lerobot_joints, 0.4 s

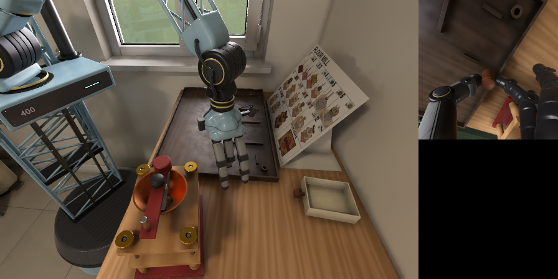R joints -34 42 -19 105 19 36 39, 684 218 919, 2 -2 -100, 82 -58 3, 21, tips 0 -23 175, 30 94 177, 0 21 177, -30 96 176. Torso joints 554. Camera 912 -141 1364, -46 60 -66, 81 59 -3
{"j1.pos": -34.1, "j2.pos": 41.8, "j3.pos": -18.9, "j4.pos": 104.5, "j5.pos": 19.3, "j6.pos": 36.0, "j7.pos": 39.4, "grip.pos": 14, "thumb_x.pos": 0.0, "thumb_y.pos": -23.5, "thumb_z.pos": 175.3, "index_x.pos": 30.3, "index_y.pos": 94.0, "index_z.pos": 176.5, "middle_x.pos": 0.0, "middle_y.pos": 21.1, "middle_z.pos": 177.3, "ring_x.pos": -30.3, "ring_y.pos": 96.1, "ring_z.pos": 175.6, "t1.pos": 554.1}

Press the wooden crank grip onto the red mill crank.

{"j1.pos": -34.6, "j2.pos": 40.6, "j3.pos": -19.5, "j4.pos": 104.3, "j5.pos": 18.6, "j6.pos": 37.6, "j7.pos": 40.0, "grip.pos": 5, "thumb_x.pos": 0.0, "thumb_y.pos": -16.9, "thumb_z.pos": 172.6, "index_x.pos": 30.3, "index_y.pos": 94.6, "index_z.pos": 176.8, "middle_x.pos": 0.0, "middle_y.pos": 10.0, "middle_z.pos": 173.3, "ring_x.pos": -30.3, "ring_y.pos": 95.7, "ring_z.pos": 175.8, "t1.pos": 554.0}
